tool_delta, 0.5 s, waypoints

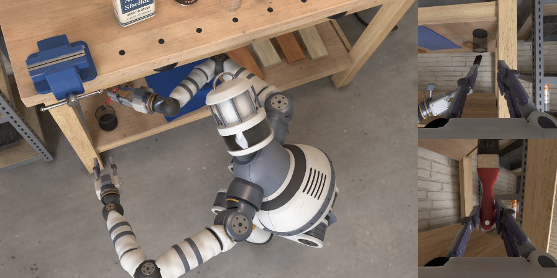R -232 1368 717, -88 29 38, -40 0 -92, 29. L -265 1453 466, -27 43 86, -95 0 -30, 40. Camera 1664, 7 93 37, 100 -8 0

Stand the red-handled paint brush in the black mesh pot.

R500528494508502503471 L500500500
